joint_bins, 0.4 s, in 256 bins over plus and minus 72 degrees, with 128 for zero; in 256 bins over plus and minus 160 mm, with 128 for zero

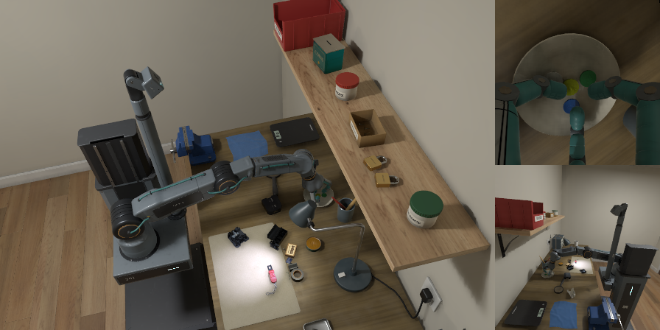R joints -95 74 29 -20 68 47, -5 780 22, -1 33 -95, 86 48 16, 27, tips 0 -22 133, 19 11 133, -19 10 132. Torso joints 405. Camera 1049 348 1469, -67 9 -74, 21 97 -8

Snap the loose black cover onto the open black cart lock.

127 93 189 137 87 158 83 128 120 129 136 132 130 121 132 129 128
